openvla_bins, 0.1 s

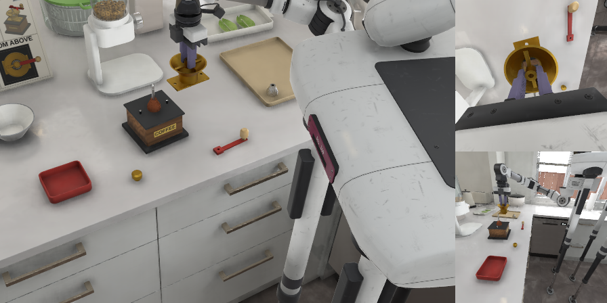R -105 -242 1549, -5 72 69, 58 58 -57, 22. Camera 1116, 5 -72 -69

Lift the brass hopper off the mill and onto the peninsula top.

138 135 142 128 128 128 1
